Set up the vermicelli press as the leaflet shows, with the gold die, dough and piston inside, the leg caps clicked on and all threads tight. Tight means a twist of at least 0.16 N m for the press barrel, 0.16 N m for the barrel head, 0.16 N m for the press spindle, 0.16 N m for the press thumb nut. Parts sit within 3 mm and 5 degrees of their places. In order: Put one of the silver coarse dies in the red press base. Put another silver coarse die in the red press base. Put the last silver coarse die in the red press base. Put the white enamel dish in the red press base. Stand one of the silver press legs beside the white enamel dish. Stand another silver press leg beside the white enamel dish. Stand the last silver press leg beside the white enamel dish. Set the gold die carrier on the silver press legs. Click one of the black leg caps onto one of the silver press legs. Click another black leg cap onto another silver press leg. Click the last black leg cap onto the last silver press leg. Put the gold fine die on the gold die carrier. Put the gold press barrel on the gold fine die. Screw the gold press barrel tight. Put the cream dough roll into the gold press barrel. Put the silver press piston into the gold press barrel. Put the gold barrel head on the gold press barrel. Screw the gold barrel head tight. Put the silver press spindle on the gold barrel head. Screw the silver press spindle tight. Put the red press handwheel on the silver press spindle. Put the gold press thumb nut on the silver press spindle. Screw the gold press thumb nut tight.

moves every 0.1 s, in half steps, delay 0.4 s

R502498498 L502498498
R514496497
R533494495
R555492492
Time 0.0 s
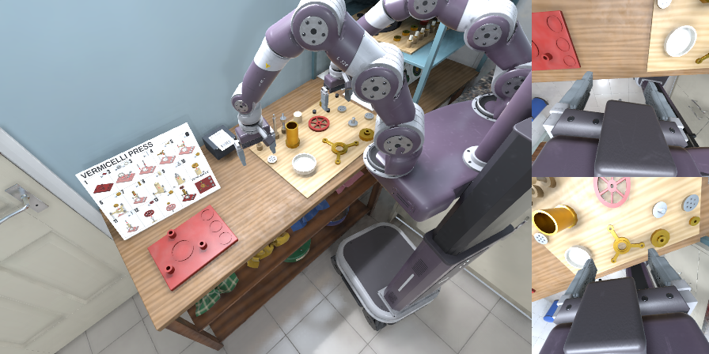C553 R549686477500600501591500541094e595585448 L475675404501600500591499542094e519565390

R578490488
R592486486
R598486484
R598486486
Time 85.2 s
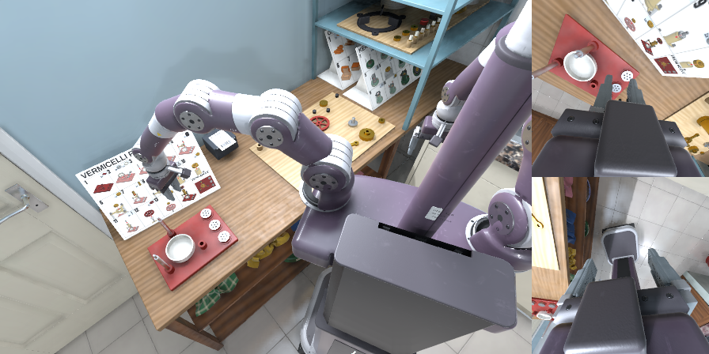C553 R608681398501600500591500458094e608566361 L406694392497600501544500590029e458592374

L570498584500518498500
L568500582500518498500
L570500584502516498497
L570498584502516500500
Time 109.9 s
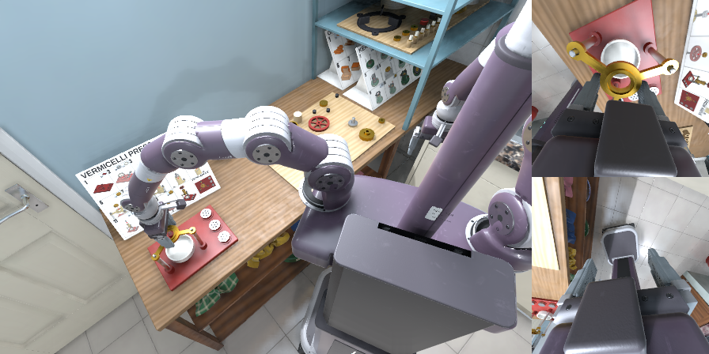C553 R608681398500600501591500458094e608566361 L399706353501600501486500599069e450601352

hold
hold
hold
hold
L502500498500500500514
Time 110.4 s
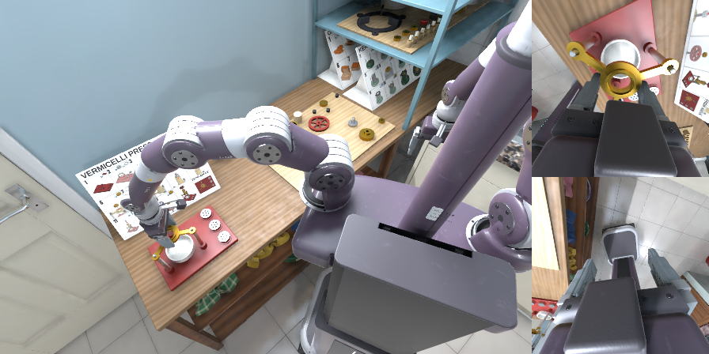C553 R608681398501600500591500458094e608566361 L399706353502600501486499599069e450601353

L502502498500500500511
L504504500
hold
hold
L502496498
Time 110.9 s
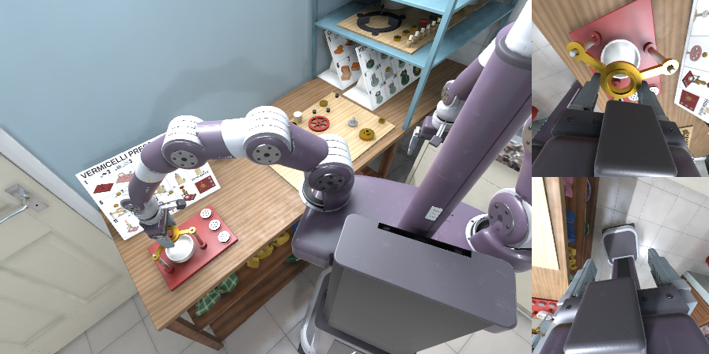C553 R608681398500600501591500458094e608566361 L399706353502600501486500599082e450602352

L502490498
L502476500
L508462505502502500497
L518452522500508500507
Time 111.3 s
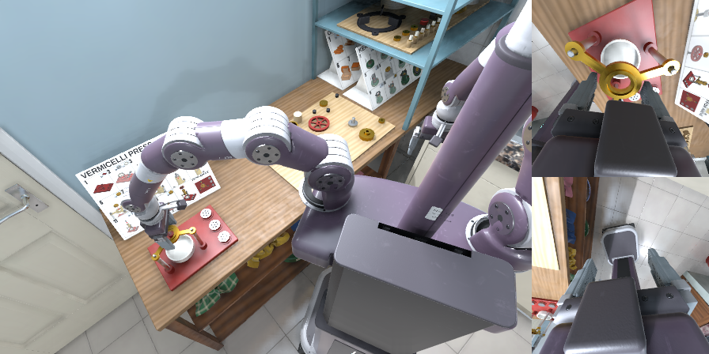C553 R608681398500600500591500458094e608566361 L399707353502600501486500599080e450602353

L534452542500514500490
L551464566500520500494
L564476581500524500496
L567484589500526500500
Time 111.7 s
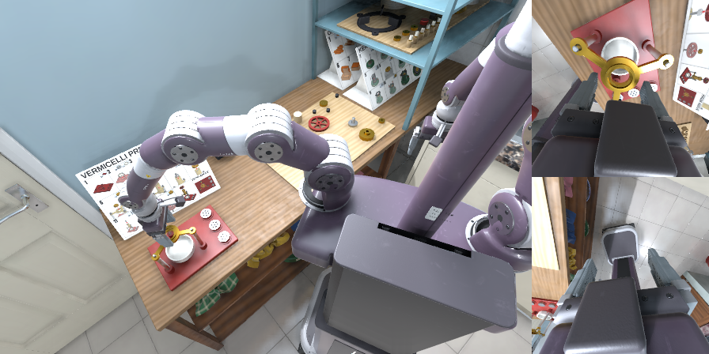C553 R608681397501600501591500458094e608566361 L401700355501600501489499599077e452596354

L569488590500526498494
L571488590500526498500
L569488590502526498493
L569488590502528500500
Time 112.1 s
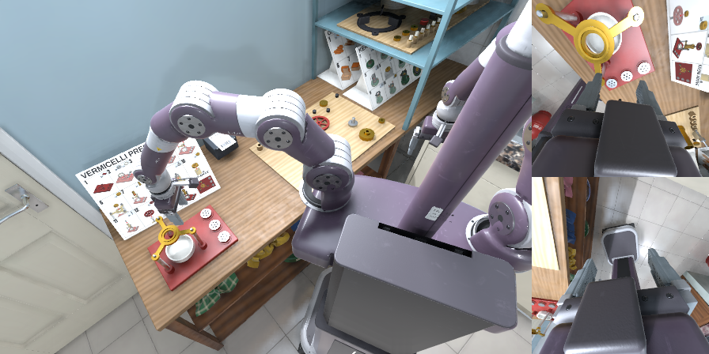C553 R608681398501600500591500458094e608566361 L413694371500600500505500600064e460586363

L569490588502526500494
L571488588500526498500
L569488590500526498494
L567490587502526498500
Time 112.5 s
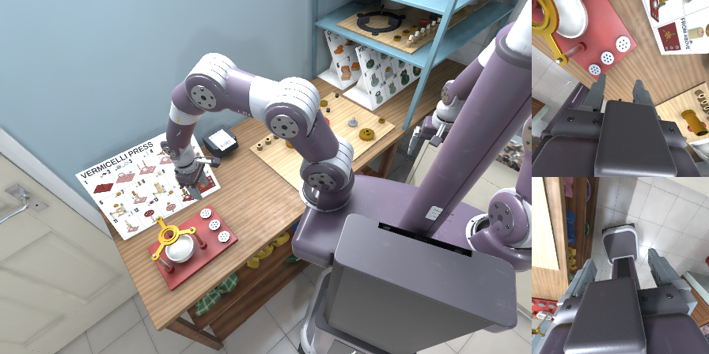C553 R608681398501600500591500458094e608566361 L428692391500600500525500597051e469580374

L560490577502524498500
L548492557502518500500
L530494537502512500500
L514496516
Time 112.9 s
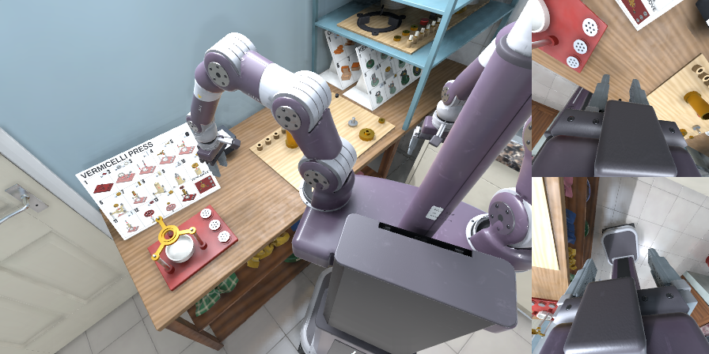C553 R608681398501600500591500458094e608566361 L444689412500600500546500589039e477577384

L506498503502502498503
hold
L500498498500500500496
hold
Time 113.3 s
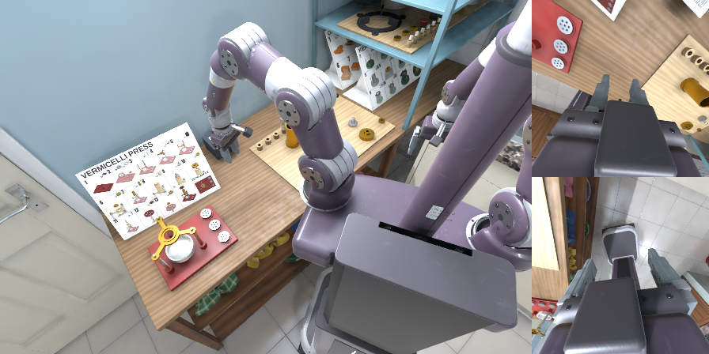C553 R609681398500600500591500458094e608566361 L450688419500600500552500586039e482577389

L502498498
hold
hold
hold
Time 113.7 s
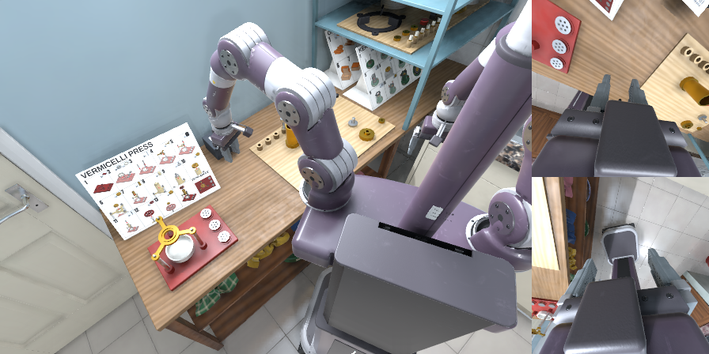C553 R608681398500600500591500458094e608566361 L450689419500600500552500585036e482577389

hold
hold
L500498496
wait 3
B504498500
B513493500
B524488499
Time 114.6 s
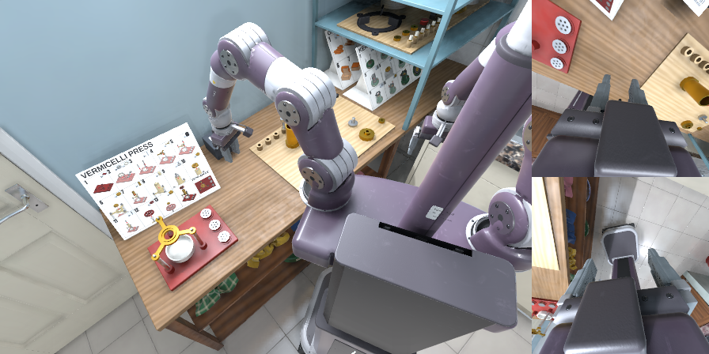C553 R608681398500600500591500458094e608566361 L450689419500600500552500585036e482577389

L510498503500500500500 B534482499
B543477499
B550474499
B554472499
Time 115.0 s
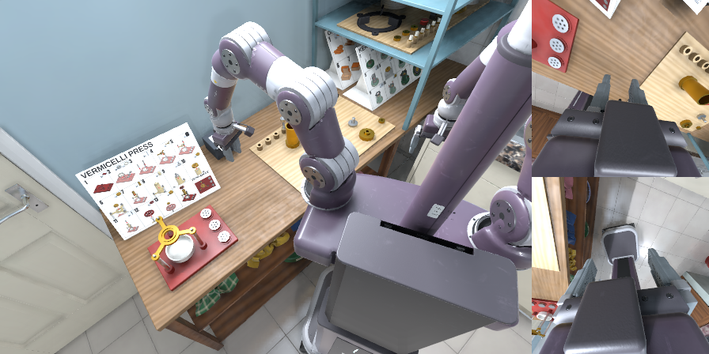C553 R614681402501600501591500458094e613566364 L456689423501600501552499585036e487577393

B556471498
B555471498
B552473499
B547476499
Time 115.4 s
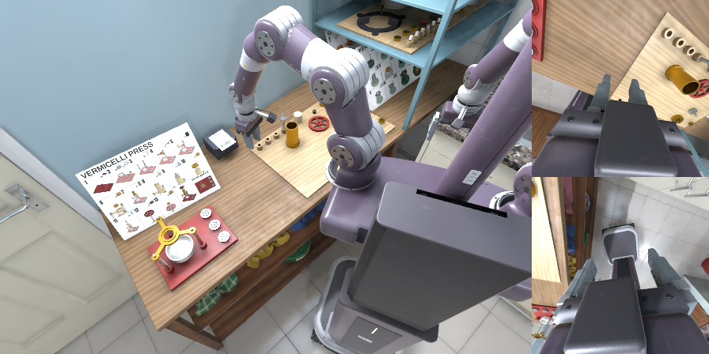C553 R633681416500600501591500458094e632566378 L474689437501600500552499585036e506577407

B539480499
B529485499
B518490499
L495498493 B508496500
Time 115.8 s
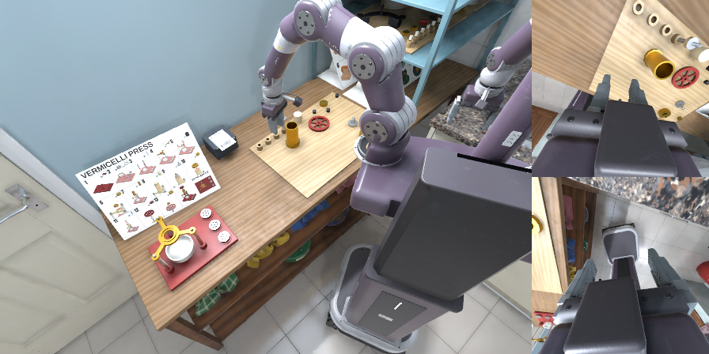C553 R656682433500600500590500457094e652566394 L497689455500600500553500585036e526577423

hold
hold
hold
hold
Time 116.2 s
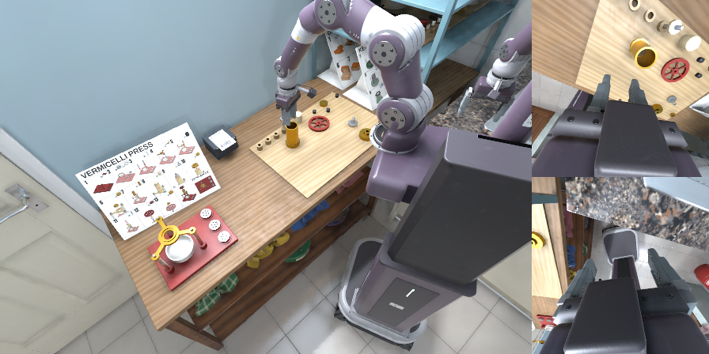C553 R662682437500600500590500457094e660565399 L503689460500600500553500585036e534577429

hold
hold
hold
hold
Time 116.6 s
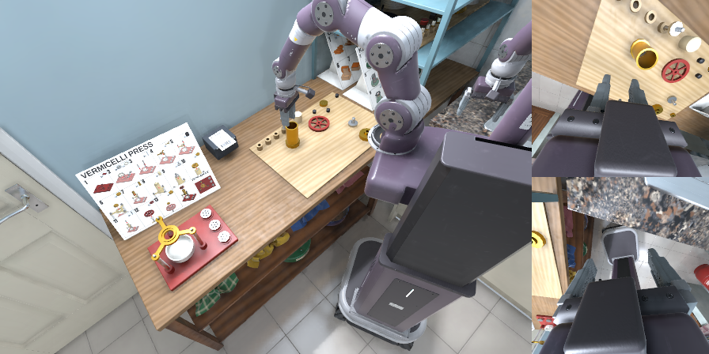C553 R661681437501600500590500457094e660566400 L502689459501600500553499585036e534577429

R500502498 L500502498
R502516498e500518500 L502514498e500518500
R502534498e500534500 L502532498e500534500
R502546496e500544502 L502544498e498544502
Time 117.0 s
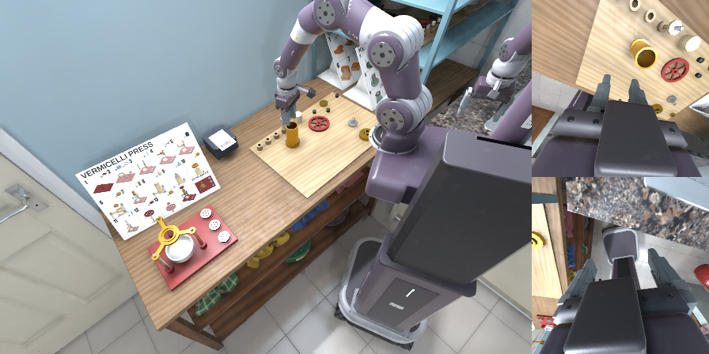C553 R661681437500600500590500457094e660566400 L503689459501600500553499585036e534577429

R500550498e499546506 L500548498e496548504
R500546498e500544504 L500544498e498546502
R500538498e500540498 L500536498e500540500
R502526496e499532490 L502524498e504534496
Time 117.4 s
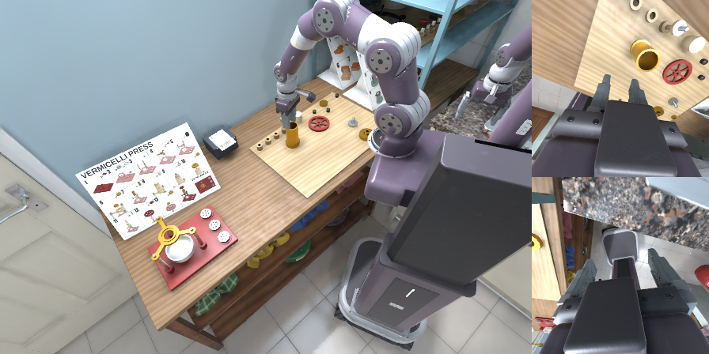C553 R661688437500600500590500457094e660572400 L503696459501600500553499585036e534583430

L502510496
hold
hold
hold
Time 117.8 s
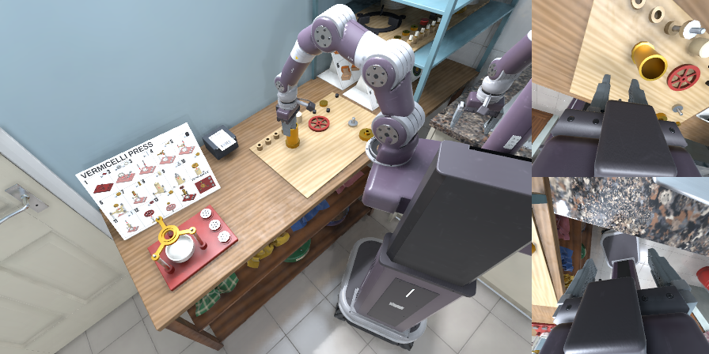C553 R661698437500600500590500457094e660581400 L503705460501600500553499585036e534592430

hold
L513494511500504500500
L525490529500510500500
L541492551500516500500
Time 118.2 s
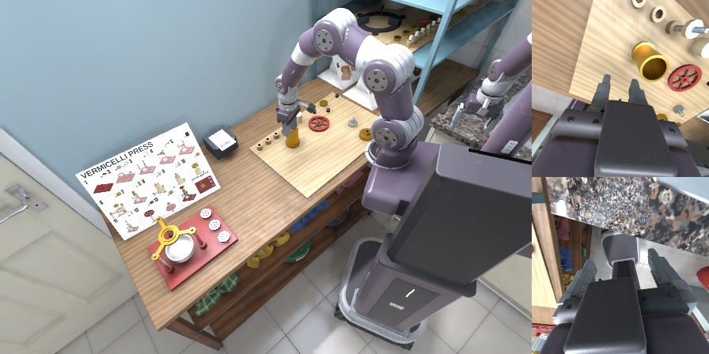C553 R661697437500600500590500457094e660581400 L503704459501600500553499585036e534592429

L555494570500520500500
L562498581500522500500
L566500583502524500500
L566506583502524500500
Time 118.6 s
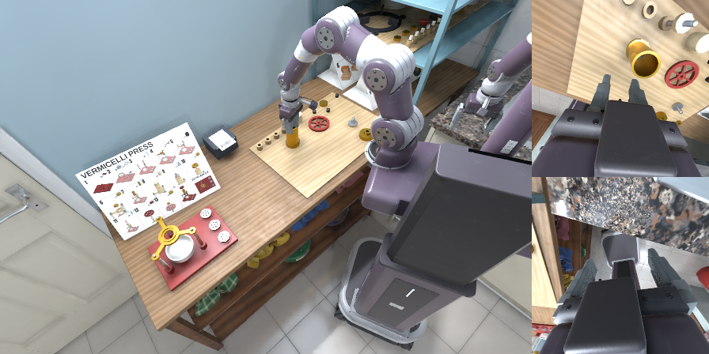C553 R661697437500600500590500457094e660581400 L508703466501600500559500581036e537592433

L564512581502524500500
L562522579502524498500
L562528579502524498500
L562534579502524500500
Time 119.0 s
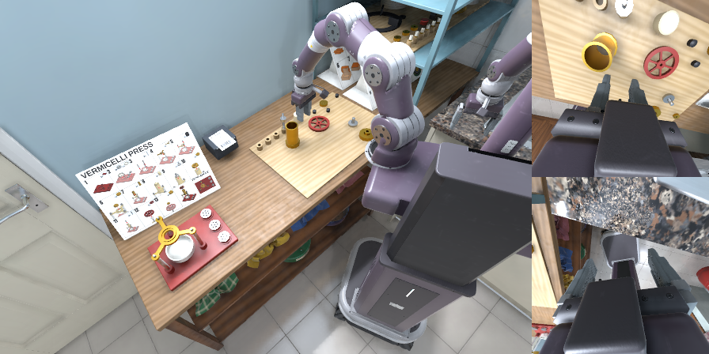C553 R661697437500600500590500457094e660581400 L522704484500600499572501570036e545595443

L560540577502524500500
L561542575502524500500
L559542575502524500500
L555546570502524498500
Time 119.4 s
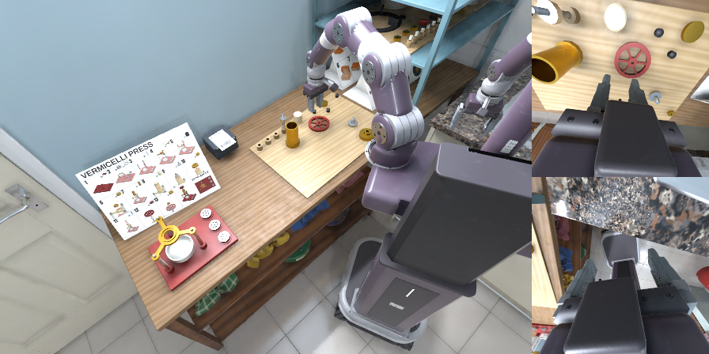C553 R661697437500600500590500457094e660581400 L535710501500600499583501556036e552605454

L548548563504522498500
L534542544504514500500
L520534522502508500500
L507518507
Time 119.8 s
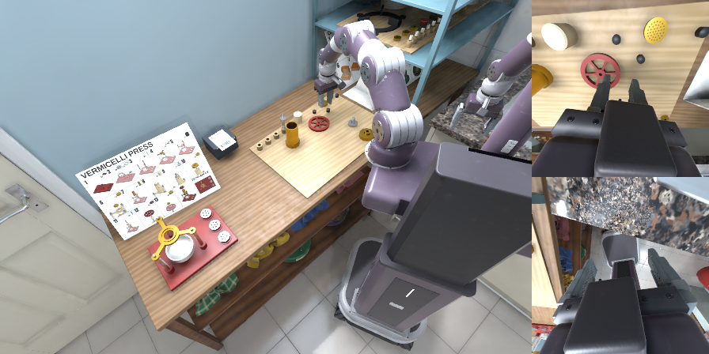C553 R661697437500600501590500457094e660581400 L549722519500600498593501538036e559620465

hold
hold
L500498498502500500500
hold
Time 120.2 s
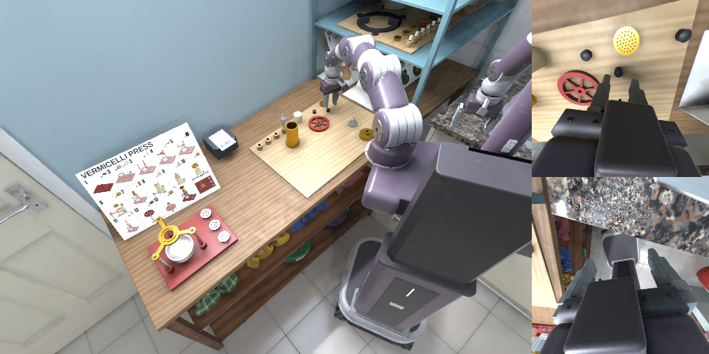C553 R661697437500600500590500457094e660581400 L553728524500600499595501533036e562631468

hold
L498508498
L494518497
L492528499
L496532500
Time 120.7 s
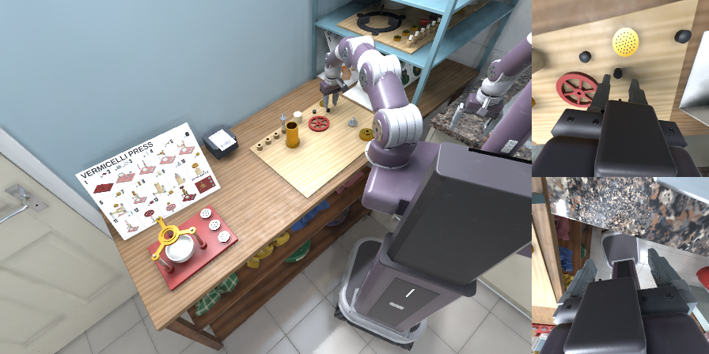C553 R661697437500600500590500457094e660581400 L553728524500600500595500533036e562630468

L498526498
L500518498502500500500
hold
hold
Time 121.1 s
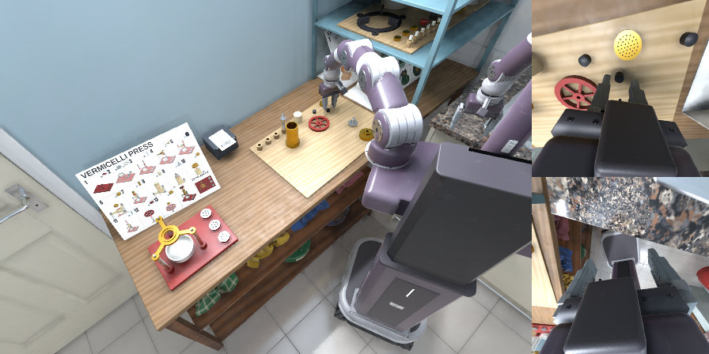C553 R661697437500600500590500457094e660581400 L551733524500600499595500533036e561636469

hold
L500498498500500500472
hold
hold
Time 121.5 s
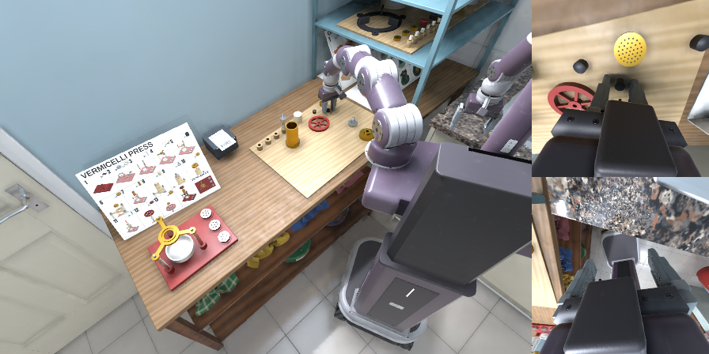C553 R661697437500600500590500457094e660581400 L551737525500600500595500533036e561638469

hold
hold
hold
L499480492500498500500
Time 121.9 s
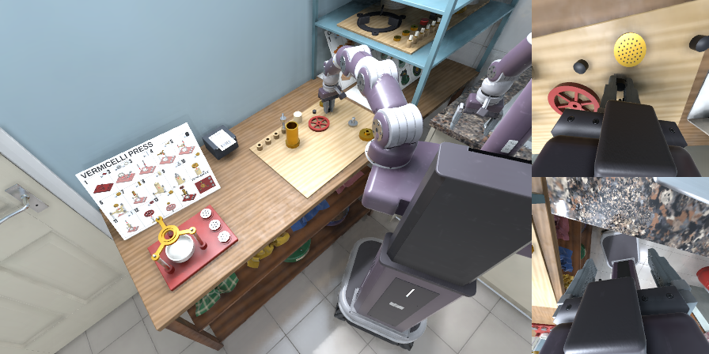C553 R661697437500600500590500457094e660581400 L551737525500600500595500533017e561638469

L494460485500492500500
L478442463500480500500
L462434442500470500500
L453436427500466500500
L448442418498464500500
L446446416498462500500
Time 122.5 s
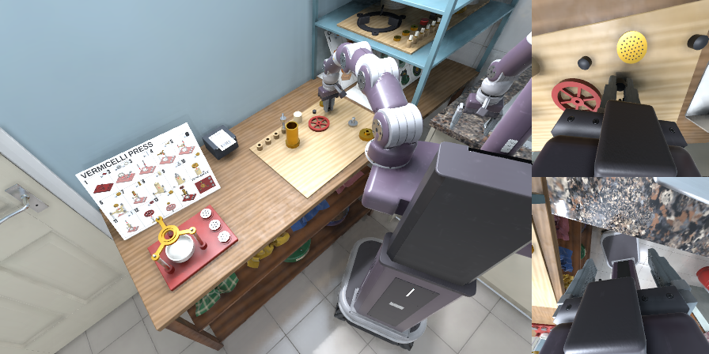C553 R661697437500600500590500457094e660581400 L549730521500600501592500539017e559629467

L446448416498462500500
L444448416496462500500
L444448416496462500500
L445454414498462500500
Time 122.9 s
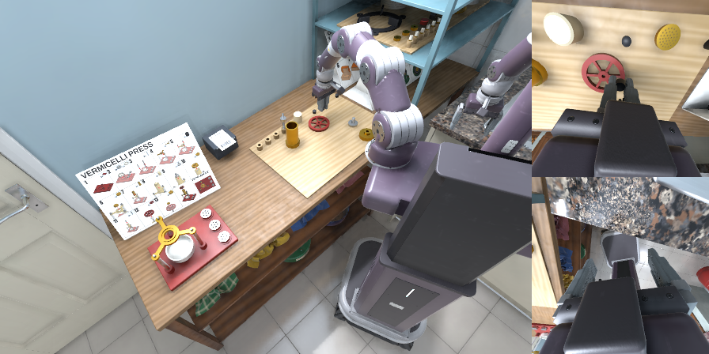C553 R661697437500600500590500457094e660581400 L538717505500600502578499562017e553610457

L443460412498462500500
L441468411498462500500
L441478409498464500500
L439496407498464500500
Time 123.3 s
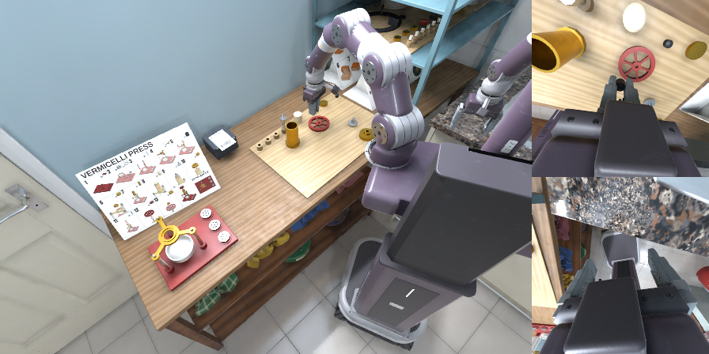C553 R661697437500600500590500457094e660581400 L526707487500600501557499582017e547598445

L441514409498462502500
L446534418498462502500
L453550429498466502500
L467546448500474502500
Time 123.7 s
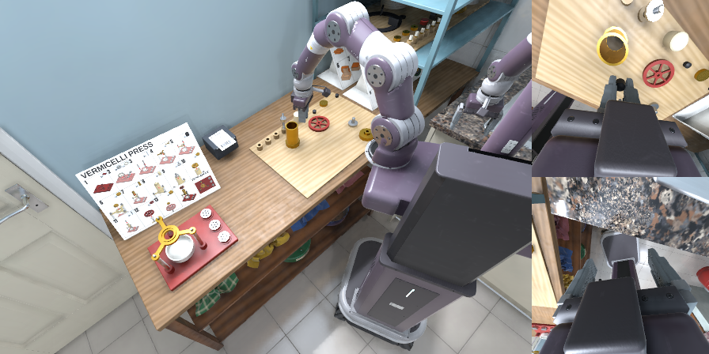C553 R661697437500600500590500457094e660581400 L512703468501600501533499595017e540592434

L481534468500482502500
L492516485
L499504494
hold
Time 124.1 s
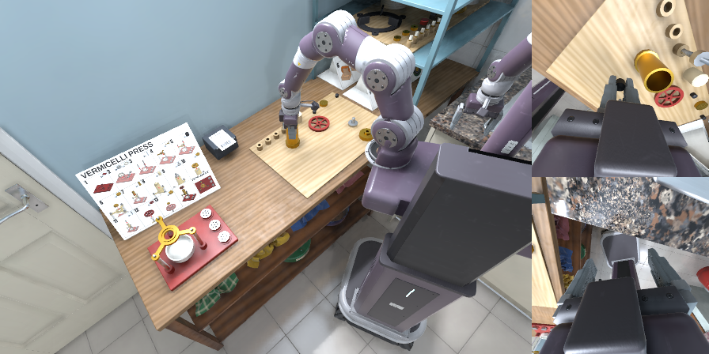C553 R661697437500600500590500457094e660581400 L503711455500600500510500599017e531596429

hold
hold
B495503500
B485508500
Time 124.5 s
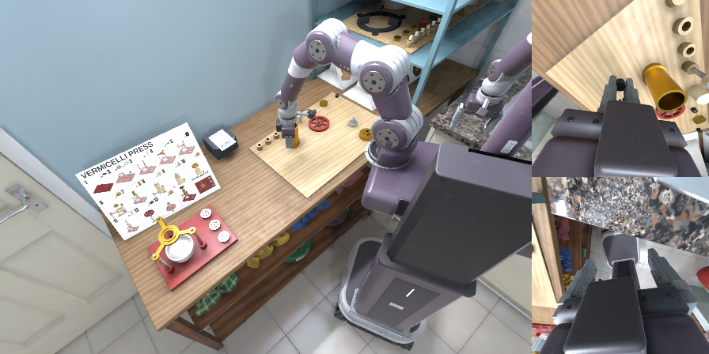C553 R661697437500600500590500457094e660581400 L501715452500600500505500600017e530598429

B475514500
L493500491 B466519500
L495500493 B457523500
B450526500
B446529500
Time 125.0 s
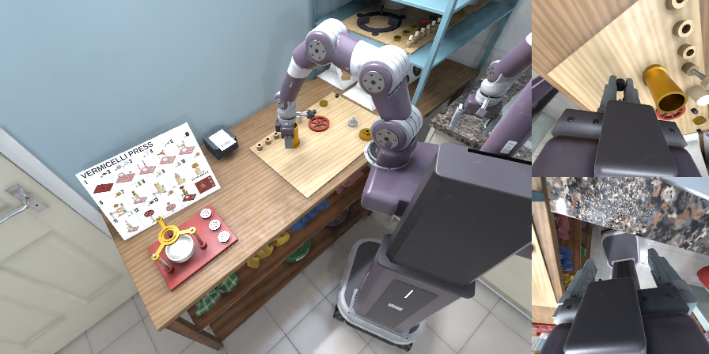C553 R658698435500600500590500457094e654581396 L498714450499600500505500600017e524598425

B444531500
B444531500
B445530500
B448528500
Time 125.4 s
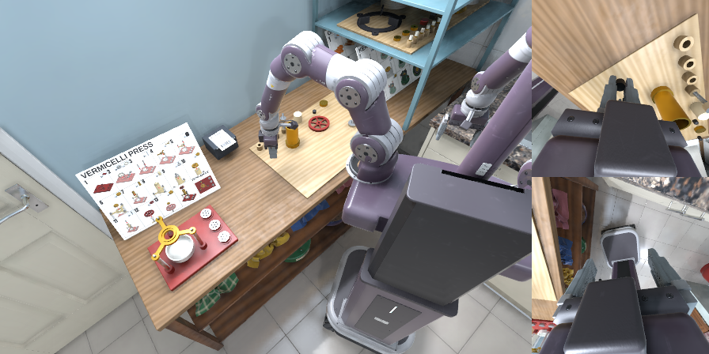C553 R636697419500600500590500457094e635581382 L477715434500600500505500600017e505598411

B454525500
B462521500
B470516500
B479511500
